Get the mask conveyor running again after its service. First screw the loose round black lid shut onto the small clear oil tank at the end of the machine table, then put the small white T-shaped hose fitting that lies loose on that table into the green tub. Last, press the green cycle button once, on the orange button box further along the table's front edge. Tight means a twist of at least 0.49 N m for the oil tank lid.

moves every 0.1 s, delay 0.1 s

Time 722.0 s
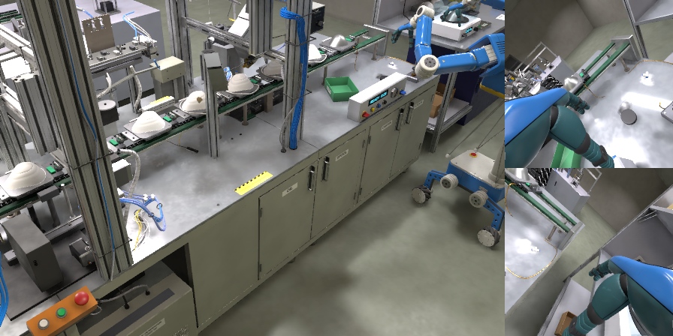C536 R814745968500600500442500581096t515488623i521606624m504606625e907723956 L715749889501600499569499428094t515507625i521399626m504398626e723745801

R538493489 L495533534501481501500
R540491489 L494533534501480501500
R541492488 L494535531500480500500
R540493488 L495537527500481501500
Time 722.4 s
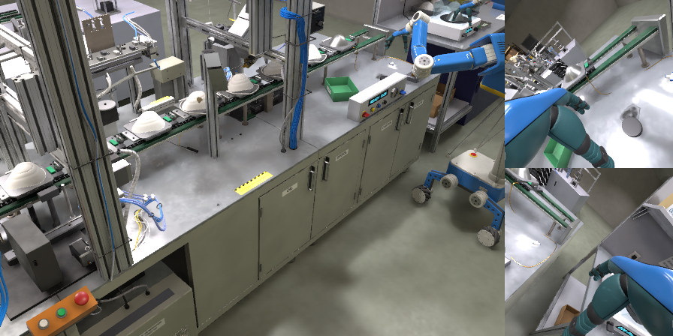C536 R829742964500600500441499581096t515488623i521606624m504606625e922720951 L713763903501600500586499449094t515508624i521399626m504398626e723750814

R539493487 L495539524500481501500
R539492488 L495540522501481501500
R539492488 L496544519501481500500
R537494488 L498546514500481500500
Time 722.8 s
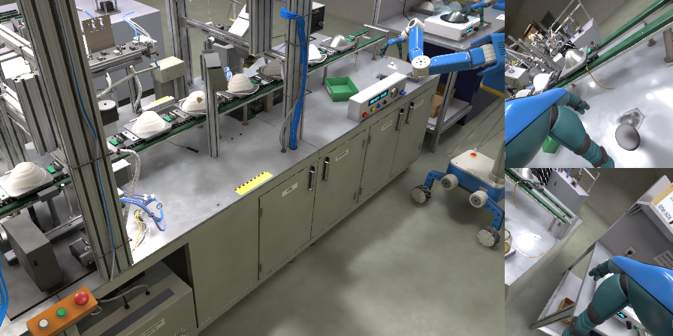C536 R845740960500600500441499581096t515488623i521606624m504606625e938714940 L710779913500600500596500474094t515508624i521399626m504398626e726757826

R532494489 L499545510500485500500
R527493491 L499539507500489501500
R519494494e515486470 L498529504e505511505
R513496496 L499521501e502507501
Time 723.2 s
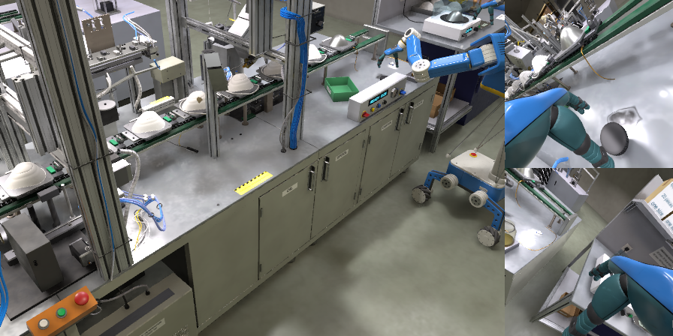C536 R857738956500600500441500581096t515488623i521606624m504606625e952704922 L710796917500600499600500493094t515508624i521399626m504398626e730765833

R506497498 L499510500501500500500
hold
hold
L500499499500500500500
hold
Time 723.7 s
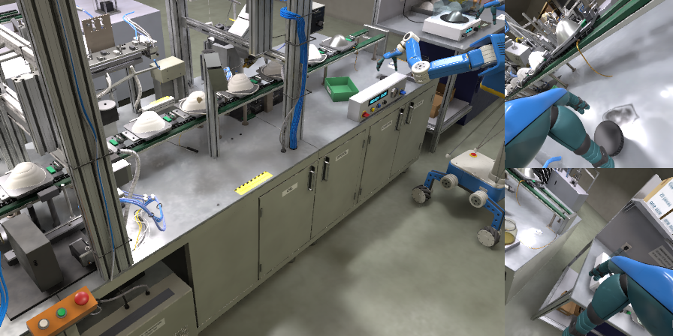C536 R859737956500600500441500581096t515488623i521606624m504606625e954702917 L710801918500600500600500493094t515508624i521399626m504398626e731767833

R501499498
L501498499
L501497498
hold
hold
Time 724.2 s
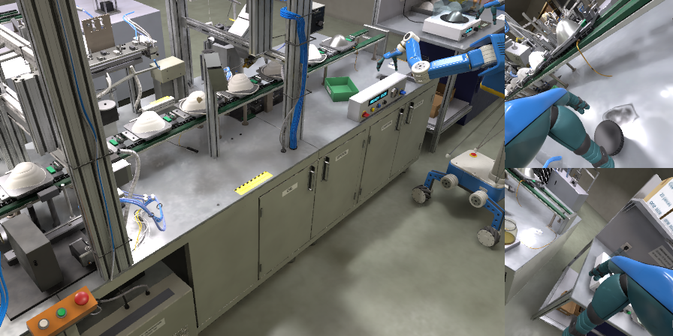C536 R859737955500600500441500581096t515488623i521606624m504606625e954702916 L710800918500600500600500493094t515508624i521399626m504398626e731767833

hold
Le497494500
L501498499e493484499
Le490475498
Le490472499
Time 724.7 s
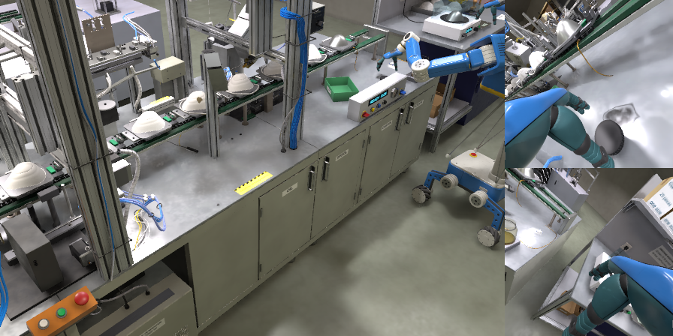C536 R859737955500600500441500581096t515488623i521606624m504606625e954702916 L710800917500600500600500493094t515508624i521399626m504398626e730765833

R500499499 Le491472499
Le494479500
hold
L500499499
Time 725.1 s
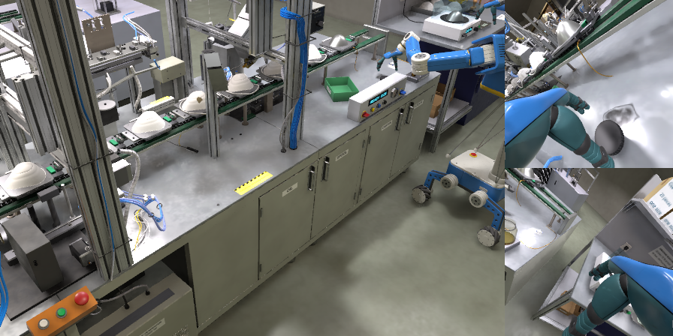C536 R859737955500600500441500581096t515488623i521606624m504606625e954702916 L710800917500600500600500493094t515508624i521399626m504398626e726754832

hold
hold
L500503499
L499508498
L498516497
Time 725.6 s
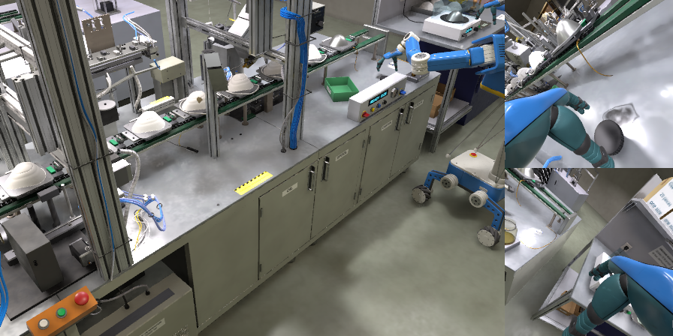C536 R859737955500600500441500581096t515488623i521606624m504606625e954702916 L710801917500600500600500493094t515508624i521399626m504398626e726754832

L498521497
L499525497
L499525498
L500521498
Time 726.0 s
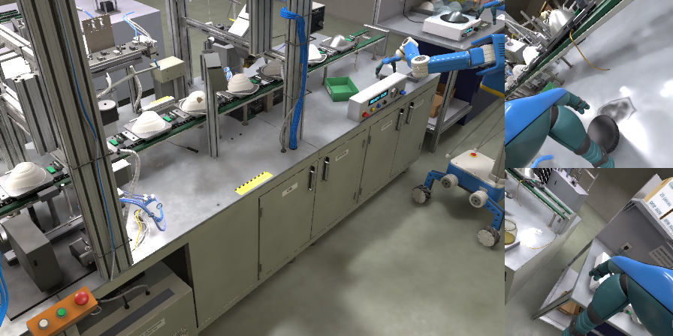C536 R859737955500600500441500581096t515488623i521606624m504606625e954702916 L709810917500600500600500493094t515508624i521399626m504398626e727758831

L500514499
L500505499
hold
hold
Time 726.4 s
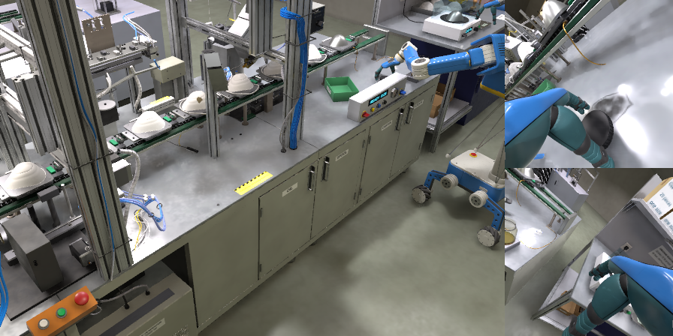C536 R859737955500600500441500581096t515488623i521606624m504606625e954702916 L709815917500600500600500493094t515508624i521399626m504398626e728761831

hold
Lt500489500i500510500m500511500
hold
L500499499t500490500i500509499m500511500
Lt500491499i500508499m500512500
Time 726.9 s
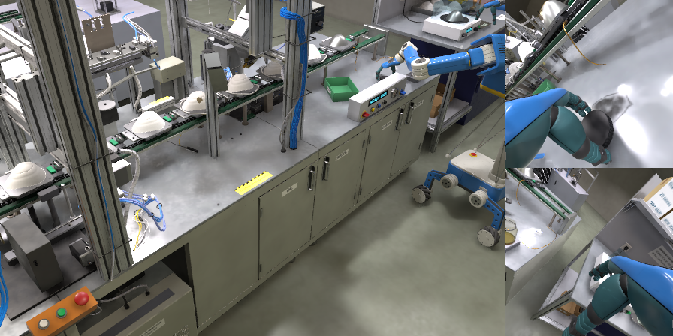C536 R859737955500600500441500581096t515488623i521606624m504606625e954702916 L709815917500600500600500493074t515498625i521409626m504408625e728761831

Lt500489500i500510500m500512500
Lt500490500i500510500m500506500
Lt500492500i500505500m500500499
Lt501481499i500510500m500503499
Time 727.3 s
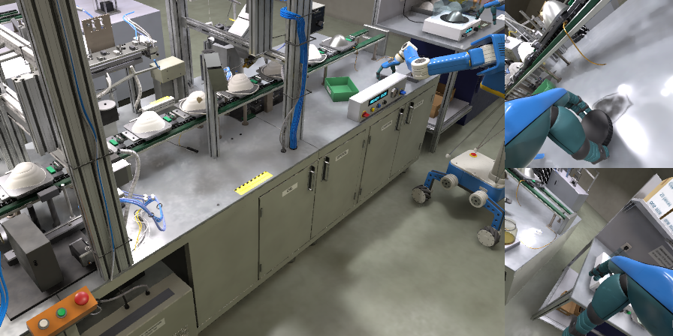C536 R859737955500600500441500581096t515488623i521606624m504606625e954702916 L709815917500600500600500493063t515493625i521415626m504416626e728761831

Lt502472497i499515499m500506499
Lt502474497i499516499m500507499
L501495500t502473496i499519498m500510499e499495502
L503488500
L505477501500497500500
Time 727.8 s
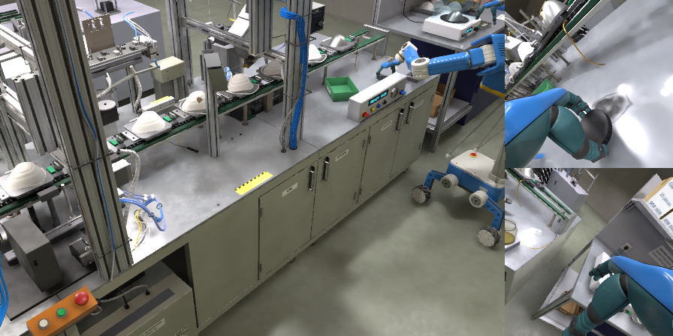C536 R859737955500600500441500581096t515488623i521606624m504606625e954702916 L709815917500600500600500493061t515491625i521414626m504415625e728760831

L508465502500492500500
L511454503500487500500
L513448503500484500500
L515445503500482500500e502474526
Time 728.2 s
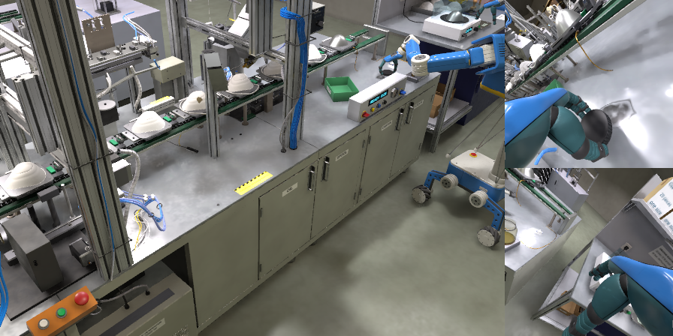C536 R859737955500600500441500581096t515488623i521606624m504606625e954702916 L712803918500600500600500503061t515491625i521415626m504416625e727756834

L518444504499482500500e501460527
L522446506499482500500e502442527
Re499502502 L528450508500482500500e508429529
L536457509500482500500e515428530
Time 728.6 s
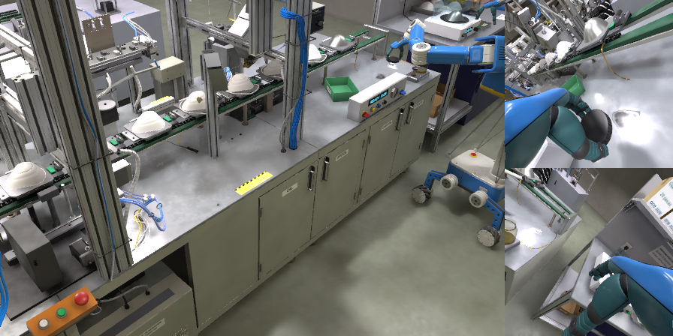C536 R859738955500600500441500581096t515488623i521606624m504606625e954703917 L719782920500600500596500527061t515491625i521415626m504416625e728741844

L545466510500481500500e524436533
L552477511499481499500e530449536
L554489512500482499500e532466536
L556497513500482499500e535476536
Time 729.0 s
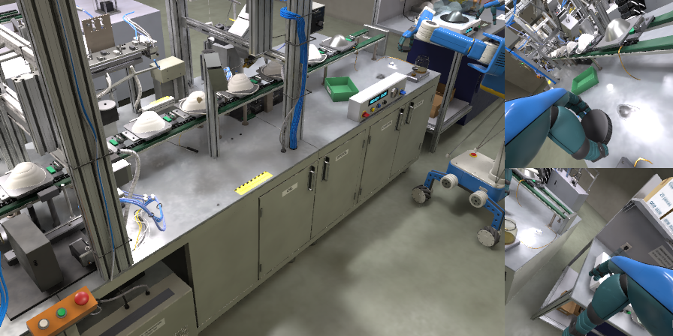C536 R859737955500600500441500581096t515488623i521606624m504606625e954702917 L736769924500600500586500551061t515491625i521415626m504416625e736716857

L556502513500482500500e539481536
L550507512500482500500e539484533
L541515509500484499500e533491528
L529521505500488499500e525497520
